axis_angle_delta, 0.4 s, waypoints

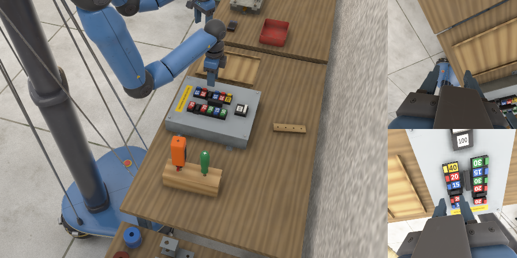R 456 -104 147, 0 0 -100, -64 -77 0, 34. L 552 217 168, 0 0 -100, 29 -96 0, 60. Base. Camera 8 -1027 1102, 24 59 -78, 93 -37 0

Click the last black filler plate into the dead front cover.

right position: 1.5 0.5 4.4; rotation: -0.27 0.96 -0.11 0.1; gripper: 6.0
left position: 0.1 0.0 -0.1; rotation: -0.02 1.00 -0.03 0.1
